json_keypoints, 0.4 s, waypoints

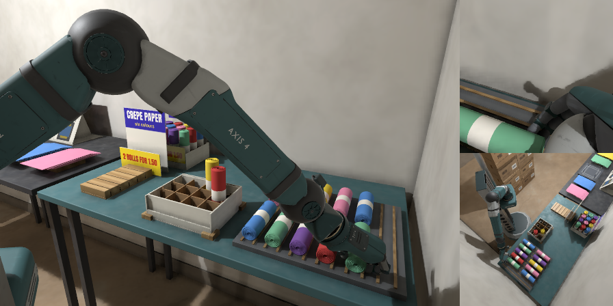R -66 -689 28, 40 -40 -83, -80 -60 -9, 34, tips 15 22 124, 21 71 125, 4 71 125. Base. Camera -407 -233 432, 85 -41 -32, -43 -90 0
{"arm": {"points": [-114.1, -641.2, 127.2, -45.1, -673.1, 30.6, -87.7, -705.2, 25.6], "thumb": [15.4, 22.4, 124.2], "index": [20.8, 70.5, 125.2], "middle": [4.3, 71.4, 125.4]}, "base": [0.0, 0.0, 0.000]}

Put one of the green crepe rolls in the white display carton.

{"arm": {"points": [-114.7, -641.4, 134.1, -51.2, -677.6, 37.0, -81.8, -700.8, 33.3], "thumb": [16.2, 34.7, 121.4], "index": [20.6, 63.8, 123.9], "middle": [4.5, 66.2, 124.4]}}
